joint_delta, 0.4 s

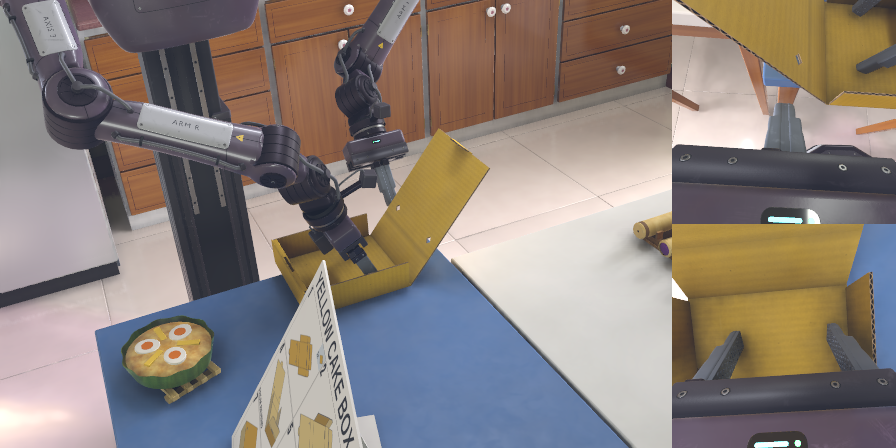R joints 54 1 -97 66 -44 -17 53, 392 171 778, 1 42 -91, 100 -2 0, 89. L joints -8 74 -83 120 51 -29 53, 261 287 807, 67 -2 -74, -4 -100 0, 0. Torso joints 811. Base. Camera 1404 -218 1534, -81 28 -53, 38 92 -9

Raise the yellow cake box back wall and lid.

R507487507482490506499501 L523555510558406485491513 B500500500
